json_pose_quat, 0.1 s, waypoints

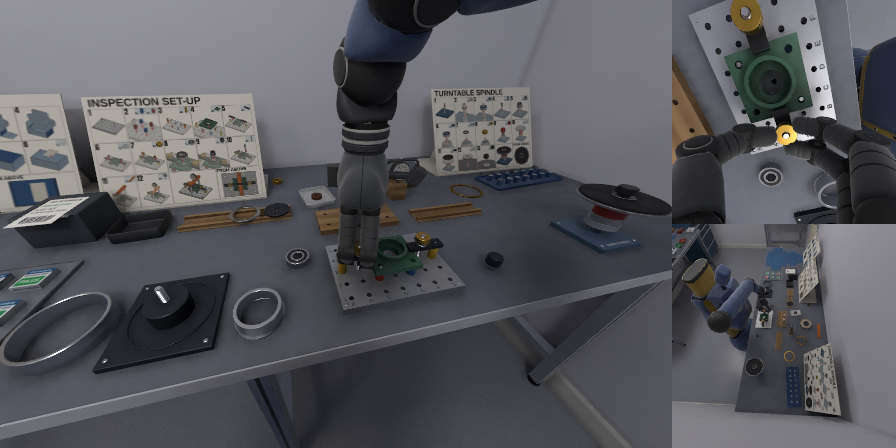R 439 -62 57, 0 0 -100, -98 19 0, 12, tips 0 -19 157, 15 18 159, -15 13 159. Base. Head -3 34. Camera 142 -9 317, 83 -4 -56, -5 -100 0
{"arm": {"position": [0.439, -0.062, 0.057], "rotation": [0.000, 0.638, -0.770, 0.002], "gripper": 0.012, "thumb": [0.000, -0.019, 0.157], "index": [0.015, 0.018, 0.159], "middle": [-0.015, 0.013, 0.159]}, "base": [0.000, 0.000, 0.000], "head": [-0.053, 0.594]}

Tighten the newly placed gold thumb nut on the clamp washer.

{"arm": {"position": [0.440, -0.061, 0.057], "rotation": [0.000, 0.634, -0.773, 0.003], "gripper": 0.000, "thumb": [0.000, -0.007, 0.150], "index": [0.015, 0.004, 0.152], "middle": [-0.015, 0.007, 0.156]}}
